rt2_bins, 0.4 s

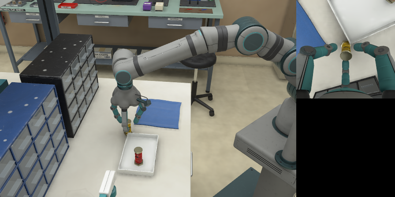R 462 523 61, 0 0 -100, 21 98 0, 52, tips 0 -36 179, 31 17 178, -31 18 178. Camera -307 1006 818, 65 -50 -57, -61 -79 -1

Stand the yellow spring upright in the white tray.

0 127 128 128 128 128 128 190 128 131 128 125 126 128 130 126 128
